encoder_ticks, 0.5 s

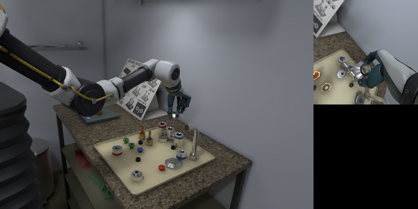R joints 42 2 62 4 -67 -4, 661 -240 151, 0 0 -100, 100 5 0, 59, tips 15 9 124, 24 83 126, 6 84 125, -10 42 56, -22 42 51. Torso joints 460. Base. Camera -64 -710 512, 73 58 -36, 64 -77 5
2528,2067,2748,2089,1291,2002,59,15,9,124,24,83,126,6,84,125,-10,42,56,-22,42,51,460,0,0,2048

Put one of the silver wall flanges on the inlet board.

2528,2067,2749,2088,1290,2002,44,16,21,123,23,77,125,6,78,124,-11,42,57,-21,42,51,460,0,0,2206
